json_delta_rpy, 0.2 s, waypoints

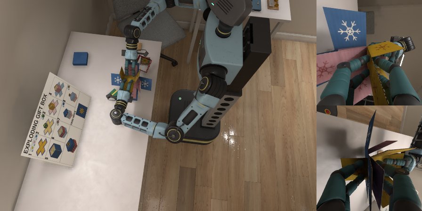R 475 69 953, -2 67 -75, -3 75 67, 23, tips 19 -20 131, 19 20 131, -19 19 131, -19 -19 131. L 478 129 953, -8 -99 -15, 0 -15 99, 0, tips 19 7 129, 19 -5 129, -19 -5 130, -19 7 130. Base. Camera 270 706 2118, 2 -37 -93, -99 -12 2

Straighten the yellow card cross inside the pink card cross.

{"right": {"position": {"x": 0.3, "y": -1.3, "z": 1.4}, "grip": 0.30, "thumb": {"thumb_x": 0.0, "thumb_y": -9.0, "thumb_z": 0.0}, "index": {"index_x": 0.0, "index_y": 8.0, "index_z": 0.0}, "middle": {"middle_x": 0.0, "middle_y": 9.0, "middle_z": 0.0}, "ring": {"ring_x": 0.0, "ring_y": -11.0, "ring_z": 0.0}}, "left": {"position": {"x": -0.1, "y": -0.2, "z": 0.1}, "rotation": {"roll": -0.1, "pitch": 0.0, "yaw": 0.0}, "thumb": {"thumb_x": 0.0, "thumb_y": -10.0, "thumb_z": -5.0}, "index": {"index_x": 0.0, "index_y": 13.2, "index_z": -7.7}, "middle": {"middle_x": 0.0, "middle_y": 20.9, "middle_z": -12.3}, "ring": {"ring_x": 0.0, "ring_y": -21.5, "ring_z": -13.2}}}
